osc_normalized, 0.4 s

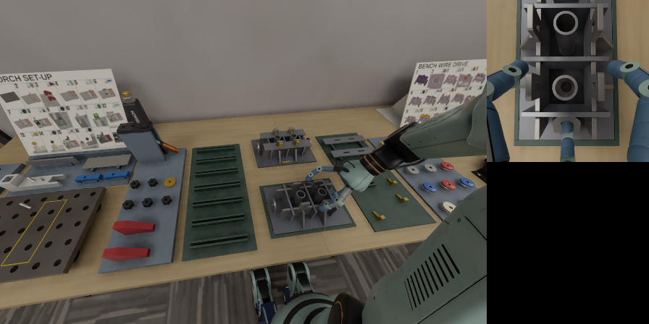R 283 -91 63, 0 55 -84, 86 -42 -28, 104, tips 0 -60 146, 52 30 146, -52 30 146. Base. Camera 60 199 536, 64 -9 -77, -14 -99 0

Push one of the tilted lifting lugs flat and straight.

[-0.010, 0.008, -0.010, 0.000, 0.000, 0.000, -0.48, 0.000, 0.000, 0.000, 0.000, 0.000, 0.000, 0.003, 0.006, 0.007, 0.000, 0.000, 0.000]
